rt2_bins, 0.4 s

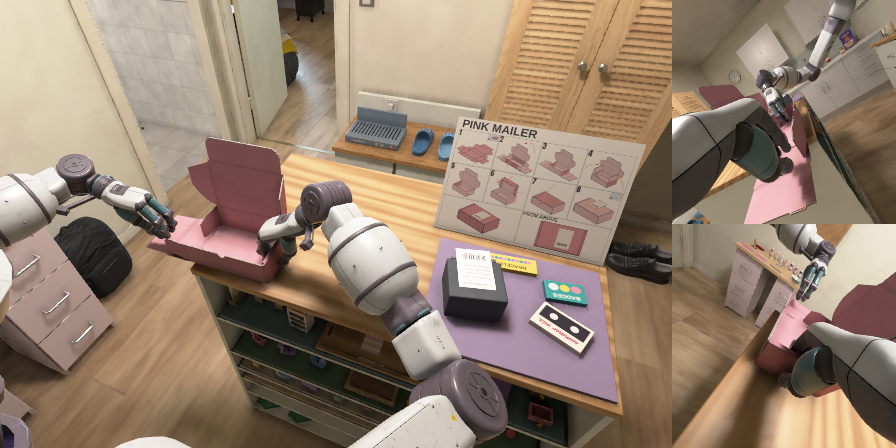R 673 47 914, 0 3 -100, 0 100 3, 4, tips 21 60 150, 30 83 153, 6 85 153. L 633 379 942, 7 -50 -86, -9 86 -50, 10, tips 22 -43 153, 29 -73 154, 6 -73 154. Base. Camera 126 -342 1649, 67 29 -68, 38 -93 -3

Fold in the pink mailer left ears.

0 128 128 128 128 128 128 254 128 128 128 128 128 128 128 128 128 72 136 120 151 131 104 234 128 128 128 128 128 128 128 128 128 128 128 128
